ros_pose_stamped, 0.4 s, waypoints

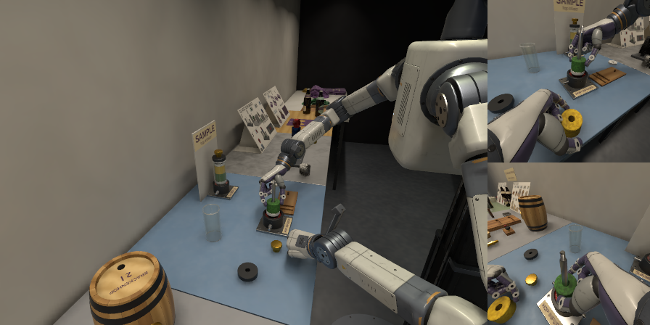R 459 -20 99, -27 54 -80, 90 44 0, 27, tips 15 18 124, 15 75 125, 6 45 62, -10 43 56, -22 41 51. L 326 89 32, -12 -59 -80, -98 21 0, 40, tips 15 -9 125, 15 -84 125, 6 -44 74, -10 -40 67, -21 -39 60. Base. Camera 283 722 608, 32 -85 -42, -94 -34 -4
right_pose: {position: {x: 0.4587, y: -0.0200, z: 0.0986}, orientation: {x: -0.501, y: -0.805, z: -0.166, w: 0.270}}
right_gripper: {position: 0.0270}
right_thumb: {thumb_x: 0.0152, thumb_y: 0.0177, thumb_z: 0.1241}
right_index: {index_x: 0.0150, index_y: 0.0745, index_z: 0.1251}
right_middle: {middle_x: 0.0065, middle_y: 0.0450, middle_z: 0.0623}
right_ring: {ring_x: -0.0100, ring_y: 0.0434, ring_z: 0.0557}
right_little: {little_x: -0.0218, little_y: 0.0414, little_z: 0.0510}
left_pose: {position: {x: 0.3255, y: 0.0891, z: 0.0322}, orientation: {x: 0.595, y: -0.738, z: 0.201, w: 0.247}}
left_gripper: {position: 0.0395}
left_thumb: {thumb_x: 0.0150, thumb_y: -0.0095, thumb_z: 0.1245}
left_index: {index_x: 0.0153, index_y: -0.0841, index_z: 0.1254}
left_middle: {middle_x: 0.0063, middle_y: -0.0438, middle_z: 0.0745}
left_ring: {ring_x: -0.0100, ring_y: -0.0403, ring_z: 0.0666}
left_little: {little_x: -0.0213, little_y: -0.0390, little_z: 0.0601}
base: {forward: 0.0000, left: 0.0000, turn_left: 0.000}

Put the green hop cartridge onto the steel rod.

right_pose: {position: {x: 0.4588, y: -0.0200, z: 0.0983}, orientation: {x: -0.501, y: -0.805, z: -0.166, w: 0.270}}
right_gripper: {position: 0.0307}
right_thumb: {thumb_x: 0.0151, thumb_y: 0.0142, thumb_z: 0.1242}
right_index: {index_x: 0.0149, index_y: 0.0778, index_z: 0.1254}
right_middle: {middle_x: 0.0065, middle_y: 0.0445, middle_z: 0.0626}
right_ring: {ring_x: -0.0103, ring_y: 0.0428, ring_z: 0.0559}
right_little: {little_x: -0.0214, little_y: 0.0414, little_z: 0.0510}
left_pose: {position: {x: 0.3281, y: 0.0876, z: 0.0322}, orientation: {x: 0.590, y: -0.742, z: 0.198, w: 0.249}}
left_gripper: {position: 0.0343}
left_thumb: {thumb_x: 0.0150, thumb_y: -0.0117, thumb_z: 0.1245}
left_index: {index_x: 0.0153, index_y: -0.0816, index_z: 0.1254}
left_middle: {middle_x: 0.0065, middle_y: -0.0432, middle_z: 0.0744}
left_ring: {ring_x: -0.0100, ring_y: -0.0402, ring_z: 0.0646}
left_little: {little_x: -0.0207, little_y: -0.0387, little_z: 0.0598}
